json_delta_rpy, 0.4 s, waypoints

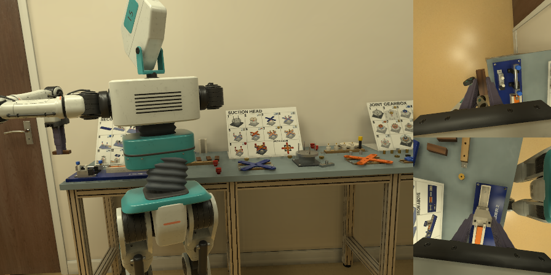R 354 43 140, 0 -2 -100, -95 31 -1, 50. L 312 404 168, 0 1 -100, 95 -31 0, 24. Base. Camera -1137 151 434, 94 -28 -18, -30 -95 -5

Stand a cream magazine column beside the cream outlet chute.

{"right": {"position": {"x": -0.7, "y": -0.2, "z": -7.7}, "rotation": {"roll": -0.3, "pitch": 0.1, "yaw": 0.1}, "grip": 0.31}, "left": {"position": {"x": -0.6, "y": 1.0, "z": 0.2}, "grip": 0.00}}
